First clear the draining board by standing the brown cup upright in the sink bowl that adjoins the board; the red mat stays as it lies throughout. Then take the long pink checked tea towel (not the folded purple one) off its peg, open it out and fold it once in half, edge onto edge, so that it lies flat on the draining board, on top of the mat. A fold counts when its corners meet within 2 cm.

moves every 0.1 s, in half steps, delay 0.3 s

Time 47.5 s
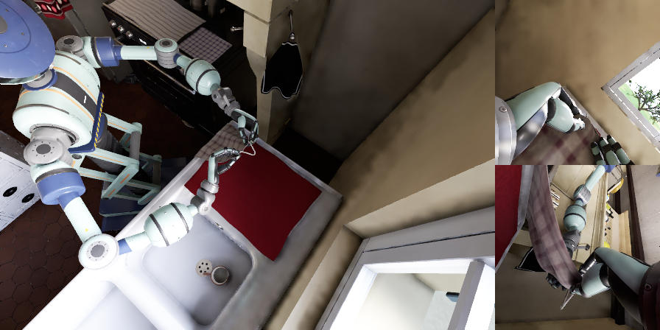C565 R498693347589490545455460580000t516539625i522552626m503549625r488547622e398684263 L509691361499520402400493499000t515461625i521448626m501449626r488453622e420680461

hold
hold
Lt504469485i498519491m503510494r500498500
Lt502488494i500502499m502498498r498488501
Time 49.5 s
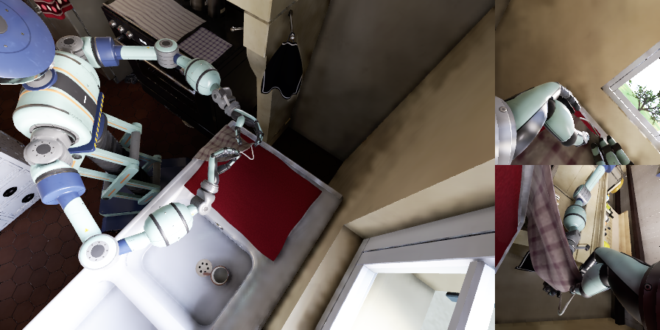C565 R498693347589490545455460580000t516539625i522552626m503549625r488547622e398684263 L509691361499520402400493499046t515484624i521422625m504422625r487422622e420680461

R508504496504508512500 L487480534502500500500
R516506490507516520500 L477482541504502500500
R524510487509520528500 L465488545504506500500
R528512485511524532500 L453498547506510502500
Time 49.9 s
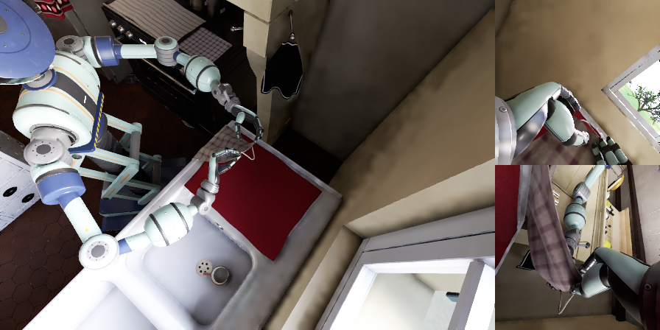C565 R500693347590493542459457581000t516539625i522552626m503549625r488547622e398685263 L509688367499521402400492499046t515484624i521422625m504422625r487422622e419679466

R532514485511526534500 L443506550510514504500
R532514485511528536500 L435512550512516504500
R526512487511524532500 L437514544510516502500
R514508492509516524500 L453510529506512502500
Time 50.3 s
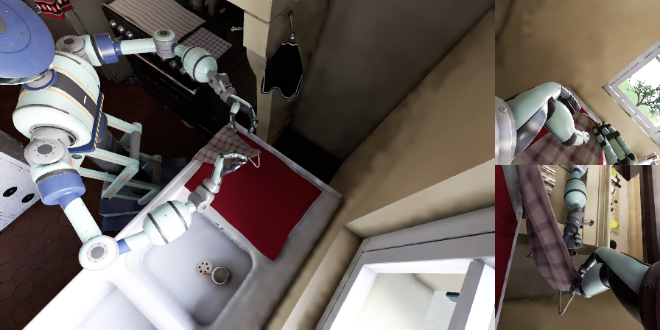C565 R506697343595510528481445582000t516539625i522552626m503549625r488547622e397687262 L502688376494524403400491504046t515484624i521422625m504422625r487422622e416680475

R510502494506512516500e521516519 L465506521506510502500
R510500496504510512500e522502517 L470506517506508502500
R512500496504510512500 L470506517504506500500
R512504496504512516500 L469504519504508500500
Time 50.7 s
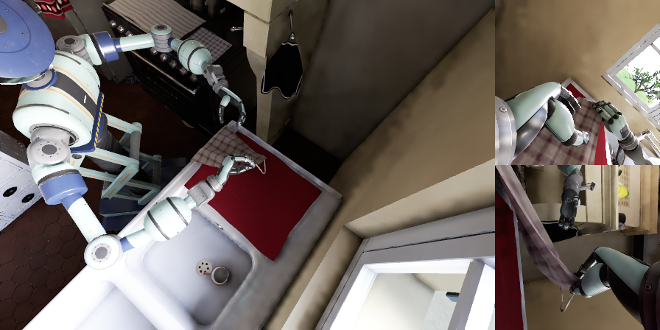C565 R512701340594530515507438578000t516539625i522552626m503549625r488547622e397693264 L490692385483531406402489514046t515484624i521422625m504422625r487422622e410682488

R516504492505516520500 L461508525506510502500
R522506489507518524500 L453510533508512502500
R528510487509520530500 L445514536510512502500e483510522
R532514483511524534500 L439516536514512500500e481500527
